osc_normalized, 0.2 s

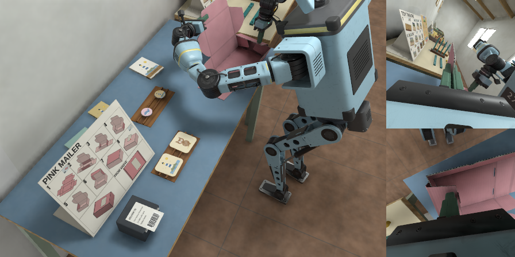R 365 -79 925, 1 14 -99, 0 99 14, 0. L 595 85 1061, 1 -100 -1, -94 -2 35, 3. Base. Camera -254 1346 2041, 38 -52 -77, -81 -59 0

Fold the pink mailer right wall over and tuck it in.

[0.000, 0.000, 0.000, 0.000, 0.000, 0.000, 1.00, -0.135, -0.002, 0.037, 0.001, -0.133, 0.004, 0.92, 0.000, 0.000, 0.000]
